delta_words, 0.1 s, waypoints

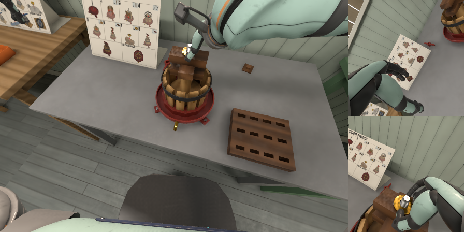R 38 233 329, -42 89 16, 27 -5 96, 21, tips 14 16 91, 14 62 92, 6 38 53. L -359 134 283, -18 98 9, -44 0 -90, 60, tips 12 -3 105, 20 -76 106, 6 -75 106. Base. Camera 500, -1 88 47, 100 2 0

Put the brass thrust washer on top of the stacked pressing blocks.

R near 1 tipaway 0 close 15t500503499i501497499m500500500 L left 2 down 7 away 5 ccw 2 tipleft 1 close 2t500498500i500500500m500502500 B499499500
